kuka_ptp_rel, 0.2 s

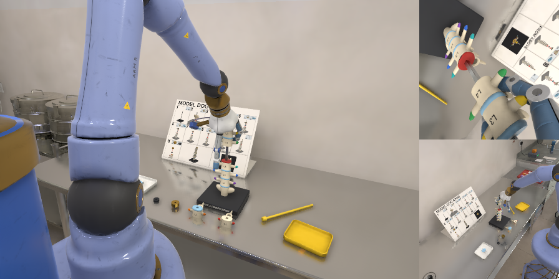R joints -7 11 -32 121 29 17 -30, 529 -182 224, 53 -18 -83, 79 -26 56, 80, tips 0 -110 129, 15 8 147, -15 8 147. Torso joints 530. Base. Camera -270 -190 525, 93 8 -35, 10 -99 4

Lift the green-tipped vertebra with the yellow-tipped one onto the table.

PTP_REL {A1 -2.14, A2 -0.91, A3 -2.04, A4 -1.03, A5 -3.29, A6 1.73, A7 3.32}
GRIP(65.7)
